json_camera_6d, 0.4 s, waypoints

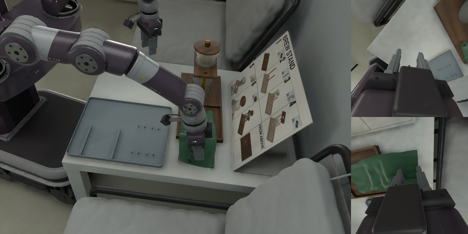R 75 105 984, 15 68 72, -8 74 -67, 36. L -99 -259 1171, -6 67 74, 53 65 -54, 44. Base. Camera 844, 6 -67 -74
{"right": {"position": [0.075, 0.105, 0.984], "rotation": [0.986, -0.046, -0.162, -0.076, 0.736, -0.673], "gripper": 0.036}, "left": {"position": [-0.099, -0.259, 1.171], "rotation": [0.846, -0.358, 0.396, 0.529, 0.653, -0.542], "gripper": 0.044}, "base": [0.000, 0.000, 0.000]}

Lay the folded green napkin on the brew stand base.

{"right": {"position": [0.077, 0.129, 1.008], "rotation": [0.977, 0.013, -0.213, -0.155, 0.729, -0.667], "gripper": 0.036}, "left": {"position": [-0.099, -0.259, 1.171], "rotation": [0.846, -0.358, 0.396, 0.529, 0.653, -0.542], "gripper": 0.043}, "base": [0.000, 0.000, 0.000]}
